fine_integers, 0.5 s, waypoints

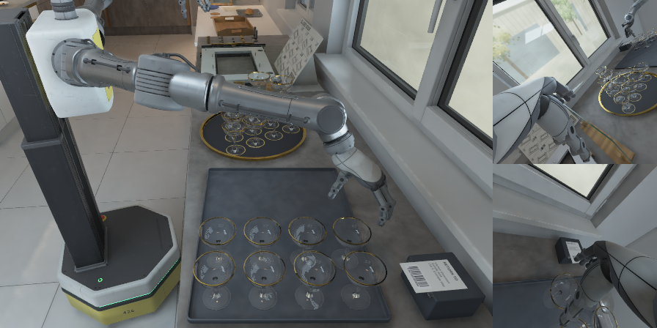R 653 -768 181, 0 1 -100, 59 -81 -1, 104, tips 9 -10 133, 25 112 135, 7 112 135, -12 113 131. L 517 346 385, 23 -21 -95, -71 63 -31, 104, tips 9 10 133, 25 -112 135, 6 -113 135, -11 -113 131. Base. Camera 227 -1237 704, 26 77 -58, 95 -32 0
65336,-76788,18065,-29812,-9689,36,10370,870,-1046,13283,2490,11209,13460,653,11236,13546,-1156,11300,13130,51706,34612,38474,-12190,27221,-4344,10370,877,990,13309,2487,-11246,13485,648,-11257,13531,-1134,-11320,13130,0,0,0

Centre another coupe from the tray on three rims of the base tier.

65239,-77993,13008,-29916,-9627,17,10370,895,-1040,13256,2486,11213,13458,634,11235,13537,-1150,11289,13124,51712,34661,38467,-12195,27225,-4349,10370,877,988,13310,2492,-11248,13484,654,-11253,13532,-1134,-11319,13130,39,34,5
